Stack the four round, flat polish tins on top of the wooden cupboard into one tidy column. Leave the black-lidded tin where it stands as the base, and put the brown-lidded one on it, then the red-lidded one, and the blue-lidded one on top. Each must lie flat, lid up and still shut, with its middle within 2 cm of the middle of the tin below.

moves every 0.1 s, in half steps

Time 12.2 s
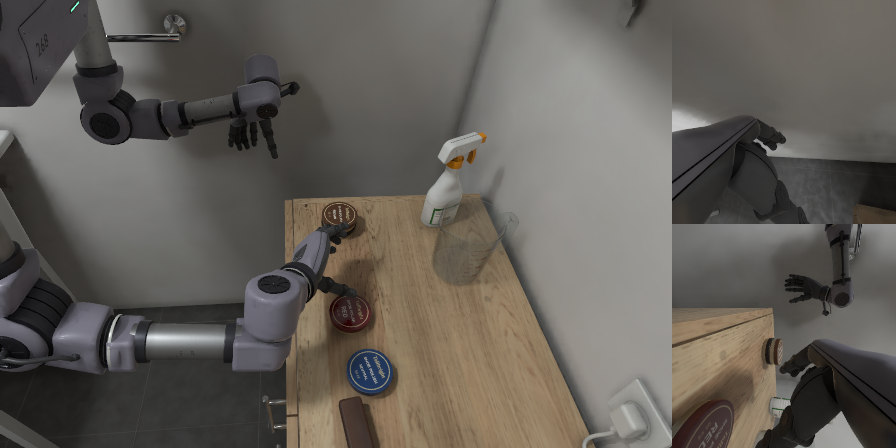C547 R509657366573561531470488595089t515493624i525594628m505600625r484601622l461598605e407625319 L460669471515596476563472428096t515512623i526395624m505394625r484394622l460398603e392627437

R501510414500514497500i500503499
R500514435500512500500i500503499
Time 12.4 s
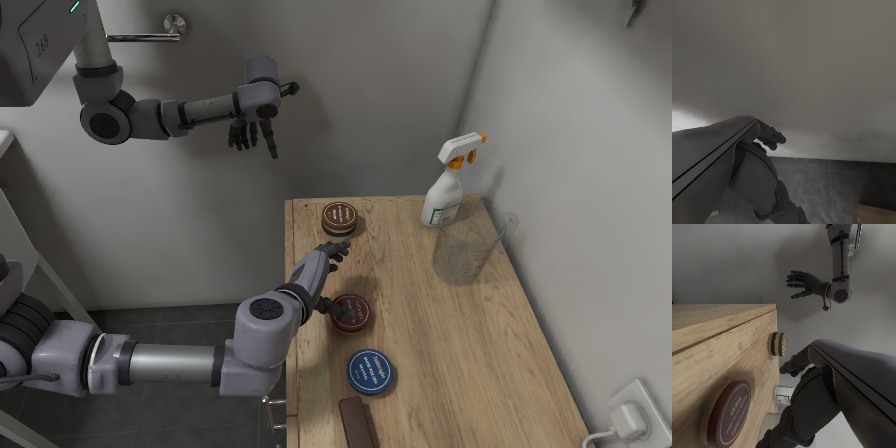C547 R509659357575560527475488596088t515493624i525593628m505600625r484601622l461598605e405623312 L460669471515596476563472428096t515512623i526395624m505394625r484394622l460398603e392627437

R500514459500508500500
R501508482i500503499
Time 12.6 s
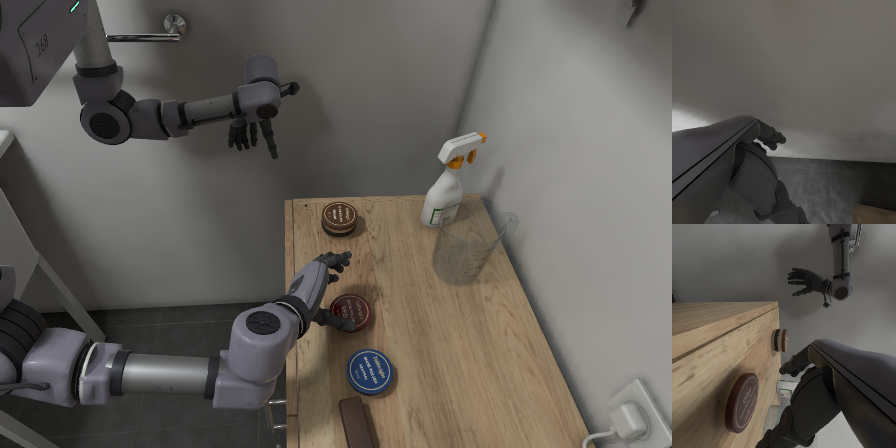C547 R509660354575561526477488597088t515493624i525592628m505600625r484601622l461598605e404622309 L460669471515596476563472428096t515512623i526395624m505394625r484394622l460398603e392627437

R500504494
Ri501508497
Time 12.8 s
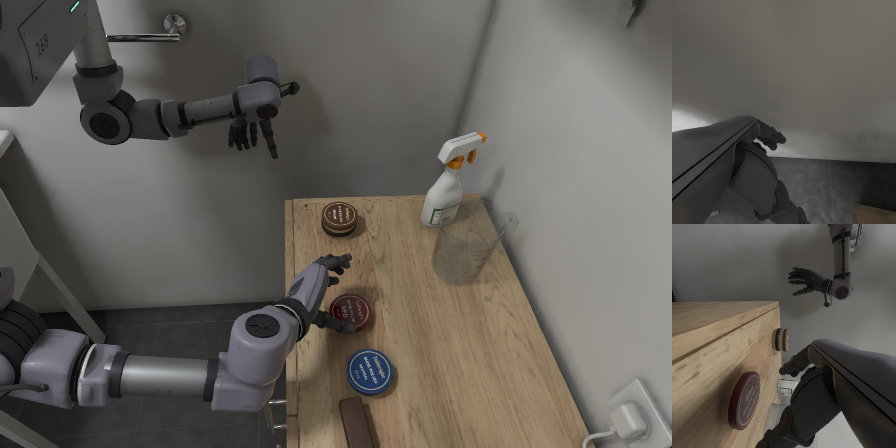C547 R509660354576560525477488597088t515493624i525592628m505600625r484601622l461598605e404622309 L460669471515596476563472428096t515512623i526395624m505394625r484394622l460398603e392627437

Ri500503499
R501502501i501508497
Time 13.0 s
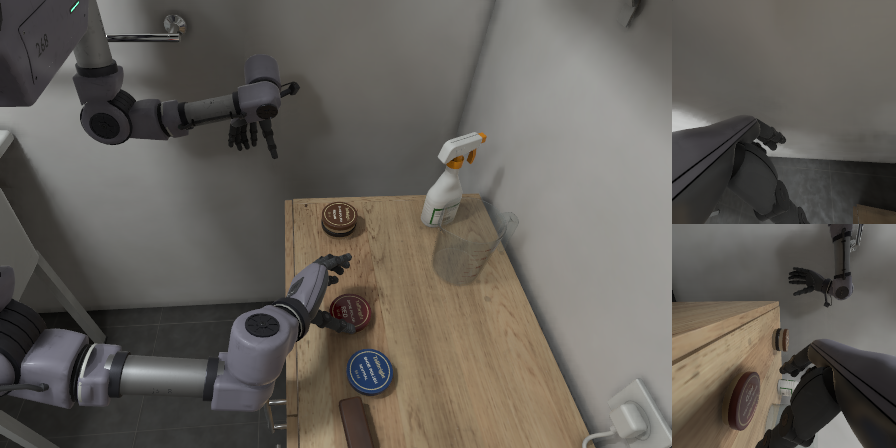C547 R509660354576560525477488597088t515493624i525593628m505600625r484601622l461598605e404622309 L460669471515596476563472428096t515512623i526395624m505394625r484394622l460398603e392627437

R510512504i500503499
R516522506i500503499
